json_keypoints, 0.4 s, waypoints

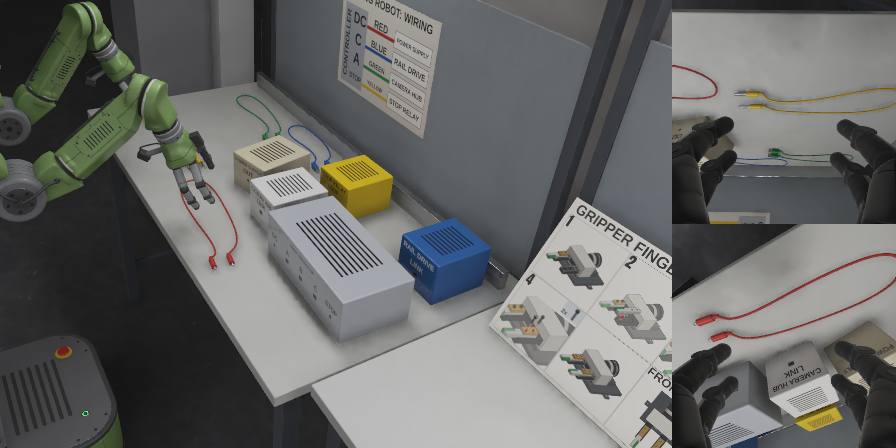R 483 -215 950, 42 1 -91, 38 91 19, 98, tips 18 -58 147, 18 56 147, -18 56 147, -18 -56 147. L 481 192 985, 48 -1 -88, 1 100 0, 99, tips 18 58 147, 18 -56 147, -18 -56 147, -18 56 147. Base. Camera 48 -1396 1726, 46 68 -57, 85 -52 7
{"right": {"points": [433.0, -216.5, 1058.7, 460.9, -268.6, 938.6, 506.0, -161.4, 961.0], "thumb": [18.4, -58.2, 147.0], "index": [18.4, 56.1, 147.0], "middle": [-18.4, 56.1, 147.0], "ring": [-18.4, -56.1, 147.0]}, "left": {"points": [423.8, 192.9, 1090.6, 482.0, 251.4, 985.2, 480.2, 132.8, 985.1], "thumb": [18.4, 58.3, 147.0], "index": [18.4, -56.3, 146.9], "middle": [-18.4, -56.3, 146.9], "ring": [-18.4, 56.3, 146.9]}, "base": [0.0, 0.0, 0.000]}

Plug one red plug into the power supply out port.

{"right": {"points": [452.8, -253.2, 1023.4, 451.6, -271.6, 896.2, 525.2, -222.8, 921.7], "thumb": [18.4, -47.1, 146.0], "index": [18.4, 38.6, 138.9], "middle": [-18.4, 38.6, 139.0], "ring": [-18.4, -38.6, 139.0]}, "left": {"points": [424.1, 192.8, 1090.6, 481.9, 238.0, 985.1, 480.6, 146.0, 985.0], "thumb": [18.4, 47.1, 146.0], "index": [18.4, -38.8, 138.9], "middle": [-18.4, -38.8, 138.9], "ring": [-18.4, 38.8, 138.9]}, "base": [0.1, 0.1, 0.000]}
